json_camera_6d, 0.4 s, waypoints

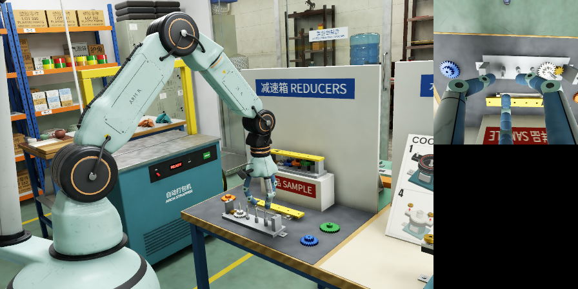R 144 174 1122, 9 96 25, -26 -22 94, 40, tips 0 -28 147, 24 14 146, -24 14 147. Base. Camera 553, -9 -96 -25
{"arm": {"position": [0.144, 0.174, 1.122], "rotation": [-0.962, 0.150, -0.229, -0.259, -0.222, 0.940], "gripper": 0.040, "thumb": [0.000, -0.028, 0.147], "index": [0.024, 0.014, 0.146], "middle": [-0.024, 0.014, 0.147]}, "base": [0.000, 0.000, 0.000]}

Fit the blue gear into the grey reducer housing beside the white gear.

{"arm": {"position": [0.237, 0.213, 1.042], "rotation": [-0.964, 0.147, -0.221, -0.250, -0.224, 0.942], "gripper": 0.039, "thumb": [0.000, -0.028, 0.147], "index": [0.024, 0.013, 0.146], "middle": [-0.024, 0.015, 0.147]}, "base": [0.000, 0.000, 0.000]}
